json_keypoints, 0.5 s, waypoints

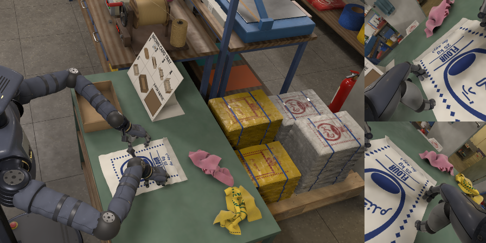R 606 -149 869, -1 0 -100, 99 12 -1, 56, tips 15 11 124, 24 82 125, 6 82 125, -10 40 67, -21 39 60. L 597 80 869, 1 0 -100, -100 3 -1, 56, tips 15 -11 124, 24 -82 126, 7 -82 126, -10 -40 66, -22 -39 59. Base. Camera 226 -1037 2270, 33 62 -72, 93 -36 11
{"right": {"points": [607.7, -149.1, 988.6, 568.8, -153.5, 868.9, 644.2, -144.6, 868.2], "thumb": [15.1, 11.0, 124.3], "index": [23.7, 81.8, 125.2], "middle": [6.3, 82.0, 125.4], "ring": [-9.9, 40.2, 66.6], "little": [-20.8, 38.9, 59.5]}, "left": {"points": [596.3, 79.7, 989.0, 559.2, 80.7, 868.7, 635.4, 78.3, 869.3], "thumb": [14.9, -10.8, 124.3], "index": [24.0, -82.1, 125.5], "middle": [6.6, -82.0, 125.7], "ring": [-9.9, -40.4, 65.8], "little": [-21.5, -39.2, 59.4]}, "base": [0.0, 0.0, 0.000]}

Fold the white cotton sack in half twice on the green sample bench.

{"right": {"points": [607.4, -148.8, 976.4, 569.6, -153.0, 856.4, 645.1, -144.5, 856.3], "thumb": [14.6, 10.6, 124.2], "index": [23.7, 81.3, 125.2], "middle": [6.3, 81.3, 125.4], "ring": [-10.0, 40.3, 66.7], "little": [-20.4, 38.9, 59.4]}, "left": {"points": [596.5, 79.0, 977.0, 560.2, 79.9, 856.4, 636.6, 77.6, 857.6], "thumb": [15.0, -10.1, 124.9], "index": [24.0, -82.3, 125.6], "ring": [-9.9, -40.4, 65.9], "little": [-21.3, -39.2, 59.5]}, "base": [0.0, -0.1, 0.000]}
